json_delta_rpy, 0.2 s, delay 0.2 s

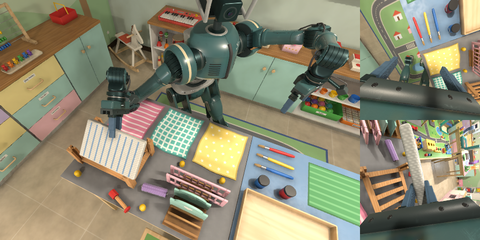R 203 -592 263, 60 -45 -66, 37 -58 73, 23. L 479 45 319, 0 0 -100, 0 -100 0, 110. Base. Camera 620 -605 846, -48 35 -81, 55 84 4

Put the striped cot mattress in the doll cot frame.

{"right": {"position": {"x": -33.3, "y": 0.0, "z": -20.4}, "rotation": {"roll": -4.4, "pitch": -2.5, "yaw": 0.1}, "grip": 0.00}}
